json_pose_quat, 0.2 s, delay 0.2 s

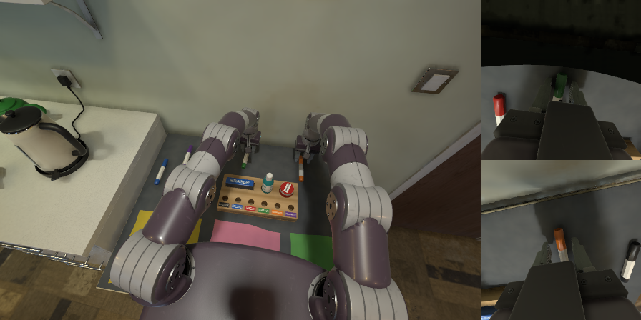R 607 -164 834, 0 0 -100, 1 -100 0, 43. L 633 77 813, 9 0 -100, -8 -100 0, 38. Base. Head 10 55. Camera 16 12 1610, 57 10 -82, 17 -99 0
{"right": {"position": [0.607, -0.164, 0.834], "rotation": [0.002, 1.000, 0.006, 0.001], "gripper": 0.043}, "left": {"position": [0.633, 0.077, 0.813], "rotation": [0.001, 0.998, -0.038, 0.043], "gripper": 0.038}, "base": [0.000, 0.000, 0.000], "head": [0.167, 0.955]}

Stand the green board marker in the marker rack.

{"right": {"position": [0.608, -0.163, 0.824], "gripper": 0.040}}
